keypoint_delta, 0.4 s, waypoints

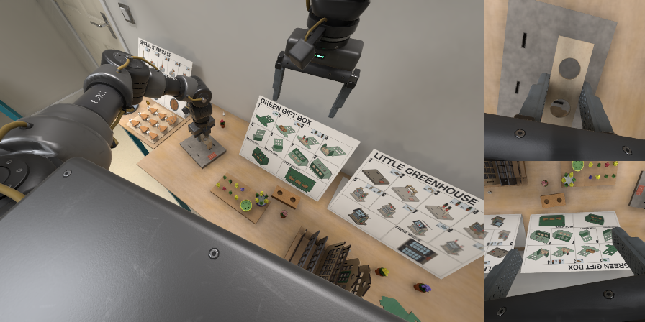R 130 263 316, 0 100 0, -90 0 43, 110. L -188 700 588, -14 98 15, 74 0 68, 36. Base. Head 25 57. Camera 778, 0 84 54, 100 0 0

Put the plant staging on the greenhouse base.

R501501500 L500504501493501495505501506 B500500500
